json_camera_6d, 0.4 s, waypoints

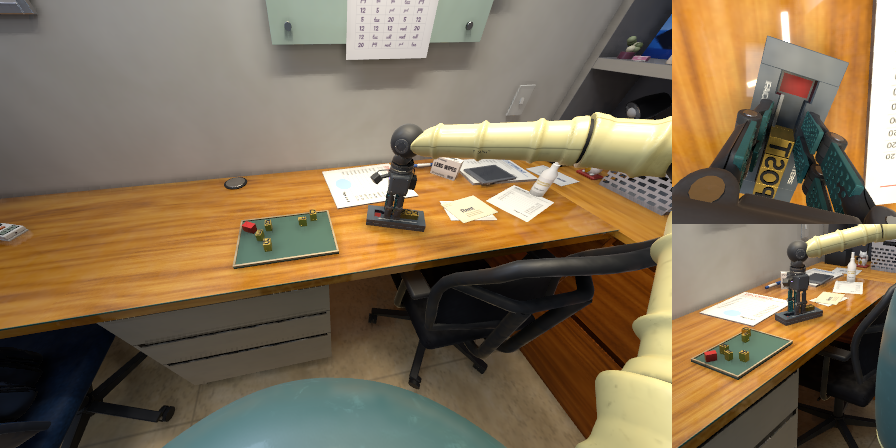R 187 -47 746, -1 74 67, 19 -66 73, 35. Camera 511, 0 -75 -67
{"arm": {"position": [0.187, -0.047, 0.746], "rotation": [-0.982, -0.129, 0.135, 0.187, -0.658, 0.730], "gripper": 0.035}}

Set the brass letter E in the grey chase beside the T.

{"arm": {"position": [0.185, -0.067, 0.727], "rotation": [-0.979, -0.141, 0.148, 0.204, -0.655, 0.728], "gripper": 0.035}}
